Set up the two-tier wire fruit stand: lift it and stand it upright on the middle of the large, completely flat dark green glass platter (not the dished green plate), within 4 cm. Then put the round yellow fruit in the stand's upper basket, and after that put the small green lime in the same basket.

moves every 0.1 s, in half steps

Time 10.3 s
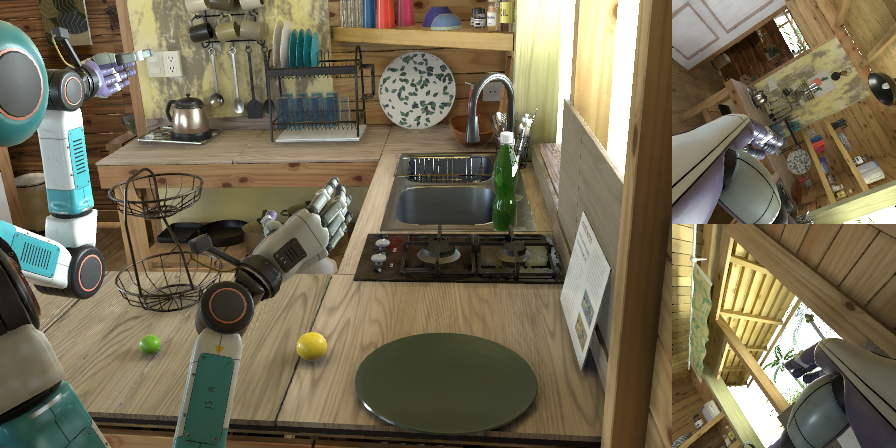C521 R482588499508483598589457486093t515490622i521603619m504605623r487605619l472601598e441656393 L399544601579486560558484420093t515510622i521397619m504395623r487394619l472398598e371629542

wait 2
Li501500500r500508502l500502501
Li502500500m501500500r500536501l501519507
Lm502500500r501558485l504543503
Lr503562465l509561482
Li501500500r504540462l509549468
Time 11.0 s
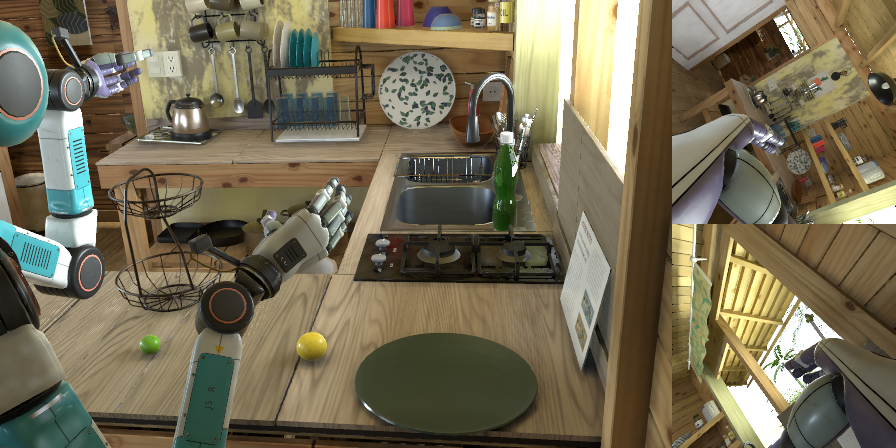C521 R482588499508483598589458486093t515490622i521603619m504605623r487605619l472601598e441656393 L399544601579486560558484420093t515510622i523397619m506395623r488451608l475440603e371629542

Lr503517471
Ll503508483
hold
L509500501498498505500t500496500i500503501m500504500r500501497l501501497
L524504502493494515500t500493500i500506502m500507500
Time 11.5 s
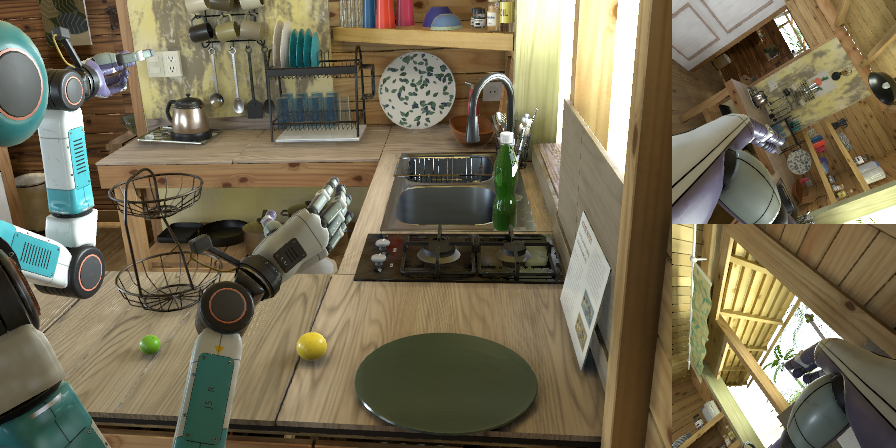C521 R482588499508483598589457486093t515490622i521603619m504605623r487605619l472601598e441656393 L400544601579487560558484420093t515509622i524397619m506396623r491468579l481468572e371628542

L538506505489490523500t500490500i500509503m500510500l501500499
R499498498 L548510508487488528500t500489500i500508502m500511500
L548514510484486531500t500489500i500509502m500511500
L548518510484486533500t500488500i500509501m500511500
L545522513484486533500t500490500i500510501m500511500e512464517
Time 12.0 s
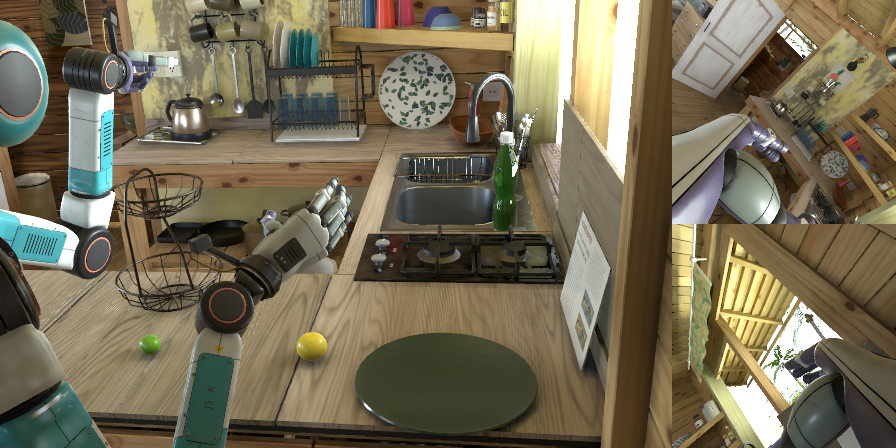C521 R482588499508483598589458486093t515490622i521603619m504605623r487605619l472601598e441656393 L411548604572512568569491428070t515495622i524409622m506410623r491469578l482468571e376619547

L542526517484486531500t500493500i500511500m500511500e512466515
L534530517486486531500t500494500i500511500m500512500
L528536519486488531500t500495500i500511500m501512500
L519540523484488531500t500495500i500510500m501505500
R500500500 L511542524484488531500t500494500i500505500m500505500
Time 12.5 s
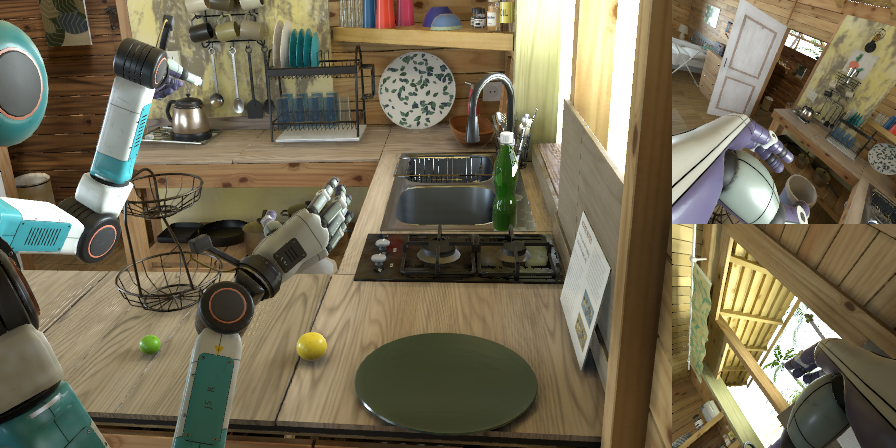C521 R482588499508483598589458486093t515490622i521603619m504605623r487605619l472601598e441656393 L420559609552545573580505440040t515483622i524427623m507429623r491469578l482468571e378612550

L501542525484486533500t500493500i500504500e508488504
L494542524484486533500t500492500e519500493
L491542522486488531500t500492498i499507499m500506498r500500498l501500499e529508485
L487542522486486531500t500499500i500501500m501500500r500500499l501500500e530510483
L480542522484486531500t500498500i500501500m500500499e528510483
